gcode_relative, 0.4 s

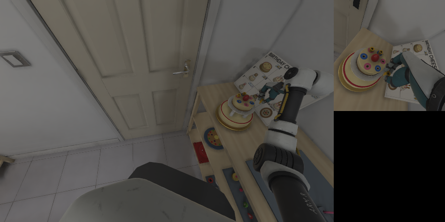R 642 -283 215, 0 -1 -100, 93 37 0, 8, tips 15 33 124, 24 55 125, 6 58 125, -10 43 56, -22 42 51. Base. Camera 61 22 695, 55 22 -80, 37 -93 0

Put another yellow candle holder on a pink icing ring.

G91 G1 X40.4 Y32.5 Z-5.6 A-1.1 B-0.6 C-7.8 S0.0
M100 (thumb) 0.6 3.0 -1.1
M100 (index) -0.9 -0.9 0.5
M100 (middle) -0.7 -2.2 -0.2
